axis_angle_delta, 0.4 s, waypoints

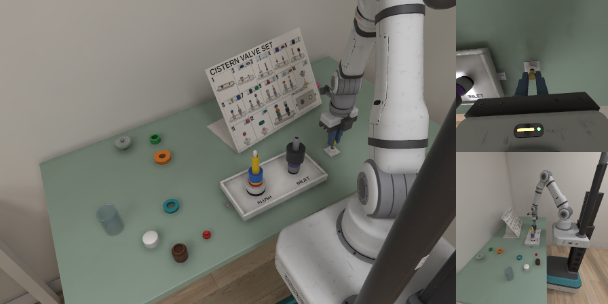R 410 -177 851, 0 0 -100, 5 -100 0, 15. Base. Camera -195 442 1627, 66 -27 -70, -43 -90 -7

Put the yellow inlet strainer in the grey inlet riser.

position: -1.4 10.2 11.7; gripper: 0.0
base: 0.0 0.0 0.0
